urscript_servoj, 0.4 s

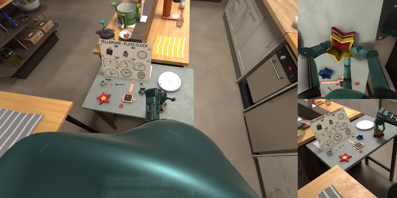R joints -22 7 98 -28 -75 -135, 458 99 61, 0 0 -100, -92 39 0, 45, tips 0 -54 153, 17 10 152, -16 9 153. Torso joints 811. Base. Camera 90 24 837, 44 18 -88, 38 -93 0
servoj([-0.3828, 0.1180, 1.7040, -0.4868, -1.3168, -2.3578])
rq_move(178)
set_thumb([0.000, -0.054, 0.153])
set_index([0.017, 0.010, 0.152])
set_middle([-0.016, 0.009, 0.153])
set_torso([0.811])
set_base([0.000, 0.000, 0.0000])

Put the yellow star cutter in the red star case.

servoj([-0.3830, 0.1128, 1.6752, -0.4913, -1.2868, -2.3410])
rq_move(184)
set_thumb([0.000, -0.052, 0.153])
set_index([0.015, 0.009, 0.152])
set_middle([-0.015, 0.007, 0.152])
